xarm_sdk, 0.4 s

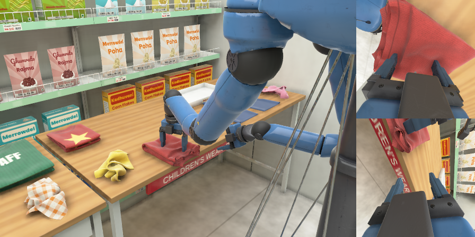R 452 -158 853, 88 4 -47, 48 -9 88, 70. L 587 -15 825, 0 0 -100, 94 34 0, 94. Base. Camera -257 768 1454, 66 -64 -40, -70 -72 -1
right.set_servo_cartesian([452.3, -158.4, 853.1, 118.4, -5.7, 89.8])
right.set_gripper_position(632)
left.set_servo_cartesian([587.1, -14.7, 824.8, 179.8, -0.2, 110.0])
left.set_gripper_position(847)
base.move(0.0, 0.0, 0.0)

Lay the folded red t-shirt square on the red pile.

right.set_servo_cartesian([451.5, -132.6, 845.6, 106.7, -4.7, 90.4])
left.set_servo_cartesian([587.1, -14.8, 824.3, 179.8, -0.2, 110.0])
base.move(-0.1, 0.0, 0.0)
